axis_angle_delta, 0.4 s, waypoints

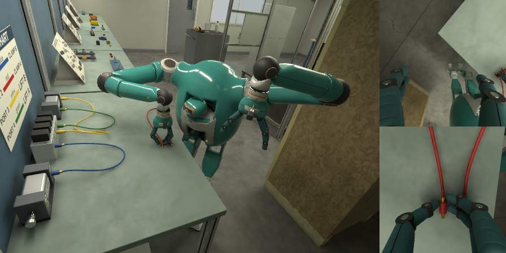R 324 -98 17, 0 0 -100, -72 70 0, 13, tips 0 -15 146, 12 14 147, -12 15 147. L 398 269 244, 0 0 -100, 0 -100 0, 126, tips 0 75 145, 12 -74 147, -12 -74 147. Base. Camera 1026 312 629, -79 -31 -53, -43 89 12

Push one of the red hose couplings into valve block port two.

right position: 0.0 0.0 -0.1; gripper: 0.0; thumb: 0.0 1.3 -0.6; index: 0.0 -1.0 -0.4; middle: 0.0 -1.1 -0.4
left position: 0.0 0.0 0.0
base: 0.0 0.0 0.0
